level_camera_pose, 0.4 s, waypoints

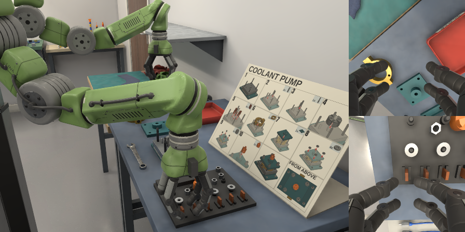R 19 431 528, 2 100 -6, 94 0 35, 21, tips 18 -19 147, 18 18 146, -18 18 146, -18 -18 146. L -58 311 1188, 0 100 0, 95 0 -32, 55, tips 19 35 146, 18 -36 146, -18 -35 147, -18 35 146. Base. Camera 481, 0 38 93, 100 1 0
R505608382502600494594500535021t500500500i500500500m500500500r500500500 L485578547500600500595500468055t500500500i500500500m500500500r500500500 B500500500

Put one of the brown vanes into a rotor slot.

R505610382502600494594500533012t500505500i500496500m500496500r500504500 Li500499500
